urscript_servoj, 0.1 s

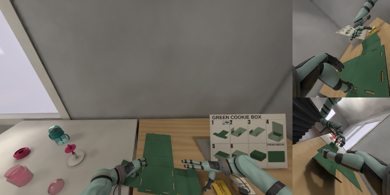R joints 25 55 -30 93 140 -68 -64, 434 -199 810, 5 46 -89, 10 88 47, 80, tips 79 31 77, 22 119 84, 3 129 86. L joints 4 23 -22 125 48 -53 1, 412 72 831, 35 -34 -87, -63 61 -49, 44, tips 13 -6 105, 18 -63 105, 4 -61 106. Torso joints 231. Base. Camera 161 11 1382, 87 11 -48, 12 -99 -2
servoj([0.4334, 0.9630, -0.5205, 1.6166, 2.4393, -1.1796, -1.1249]) # right
rq_move(1) # right
set_thumb([0.079, 0.031, 0.077]) # right
set_index([0.022, 0.119, 0.084]) # right
set_middle([0.003, 0.129, 0.086]) # right
servoj([0.0729, 0.4063, -0.3883, 2.1860, 0.8375, -0.9261, 0.0185]) # left
rq_move(116) # left
set_thumb([0.013, -0.006, 0.105]) # left
set_index([0.018, -0.063, 0.105]) # left
set_middle([0.004, -0.061, 0.106]) # left
set_torso([0.231])
set_base([0.000, 0.000, 0.0000])

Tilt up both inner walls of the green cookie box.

servoj([0.4164, 0.9576, -0.5079, 1.5858, 2.4523, -1.1936, -1.1523]) # right
rq_move(0) # right
set_thumb([0.078, 0.031, 0.078]) # right
set_index([0.022, 0.120, 0.081]) # right
set_middle([0.003, 0.129, 0.085]) # right
servoj([-0.0130, 0.2280, -0.3904, 2.2179, 0.5807, -0.9683, 0.0937]) # left
rq_move(139) # left
set_thumb([0.013, -0.008, 0.105]) # left
set_index([0.018, -0.057, 0.105]) # left
set_middle([0.004, -0.055, 0.106]) # left
